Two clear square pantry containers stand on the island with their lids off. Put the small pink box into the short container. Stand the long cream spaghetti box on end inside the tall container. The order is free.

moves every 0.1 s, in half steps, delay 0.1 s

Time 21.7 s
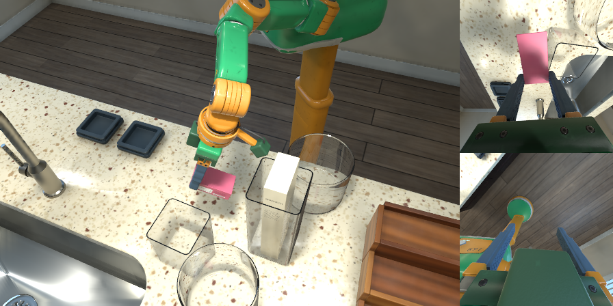C551 R459595506500600500462500593080e492561536 L479648351468594506482500402044e505586398

L490490479500464507500
L490492479500462507500
L488494481497462508500
L487496480497464508500
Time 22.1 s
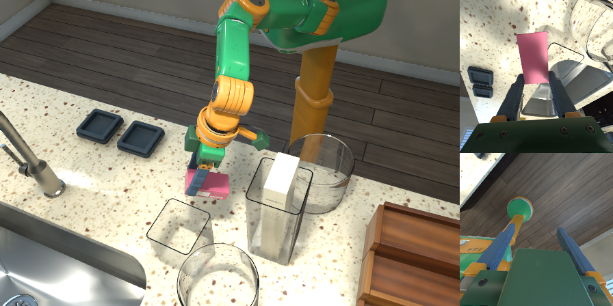C551 R459595506500600500462500593080e492561536 L476646347462592497509501400044e505586399

L488496478497464508500
L488496478497464508500
L488496478496462507500
L488498478497462505500
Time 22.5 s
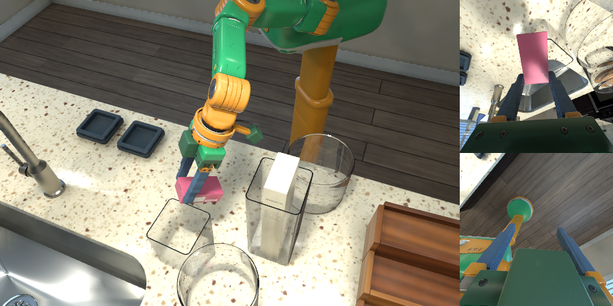C551 R459595506500600500462500593080e492561536 L473646341459590485536500407044e503586402

L488496478496464507500
L490496479496464507500
L490496479494464506500
L490496479494464506500
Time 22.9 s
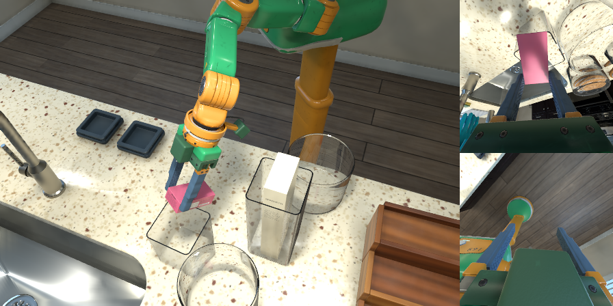C551 R459595506500600500462500593080e492561536 L470645336462588471560500420044e500588404

L490498479494464506500
L491498480494466506500
L492498483495468504500
L495498485496472502500
